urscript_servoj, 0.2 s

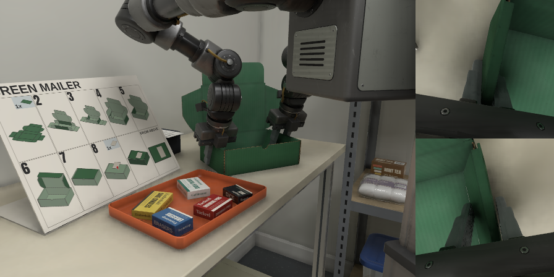R joints 94 -3 -124 97 -54 -24 -2, 530 -4 45, 40 8 -91, 19 -98 0, 30. L joints 88 27 -124 119 -64 -41 11, 484 230 23, 41 8 -91, 19 -98 0, 9. Torso joints 800. Base. Camera -412 444 308, 95 -22 -23, -23 -97 -1
servoj([1.6438, -0.0545, -2.1711, 1.6998, -0.9486, -0.4228, -0.0295]) # right
rq_move(185) # right
servoj([1.5433, 0.4683, -2.1595, 2.0684, -1.1211, -0.7153, 0.1893]) # left
rq_move(234) # left
set_torso([0.800])
set_base([0.000, 0.000, 0.0000])

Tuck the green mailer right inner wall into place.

servoj([1.6260, -0.0568, -2.1784, 1.6827, -0.9369, -0.4308, -0.0438]) # right
servoj([1.5392, 0.4605, -2.1646, 2.0674, -1.1270, -0.7356, 0.2033]) # left
rq_move(253) # left
set_base([0.000, 0.000, -0.0001])
